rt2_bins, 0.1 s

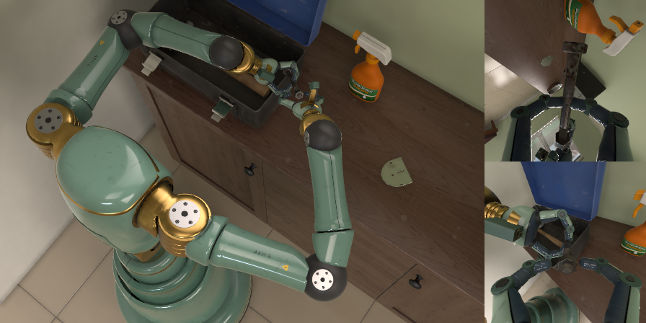R 407 -176 276, 52 68 -52, 67 -70 -24, 26, tips 0 -19 85, 0 18 84. L 434 -154 247, 38 -72 -58, 78 -9 62, 3, tips 0 9 84, 0 -5 84. Camera -65 -473 1337, 25 26 -93, 60 -80 -6

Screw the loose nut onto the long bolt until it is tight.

0 128 127 128 105 101 152 173 128 128 128 128 128 128 128 128 128 128 128 128 255 128 128 128 128 128 128
